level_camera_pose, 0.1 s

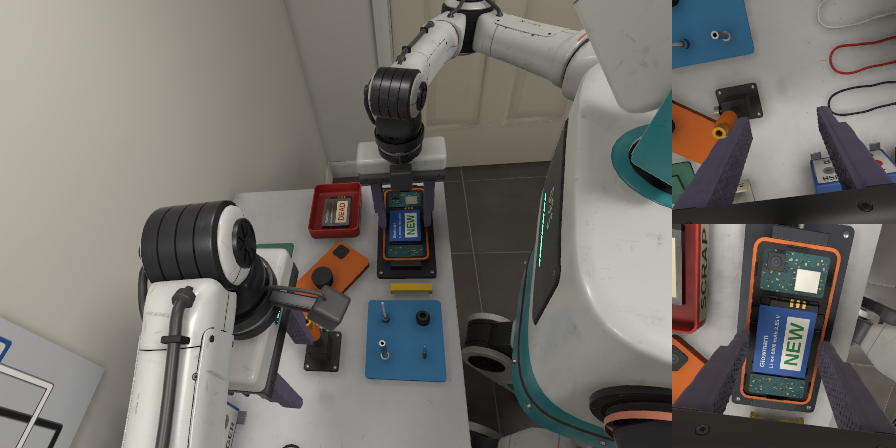R 26 548 438, 0 100 0, 100 0 -10, 67. L -133 459 154, 0 100 0, -13 0 -99, 65. Base. Camera 601, -14 77 62, 98 18 0
R507637360500600500600500490067 L467615288500600500487500401065 B500500500

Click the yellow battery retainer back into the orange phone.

R506635351500600500600500490083
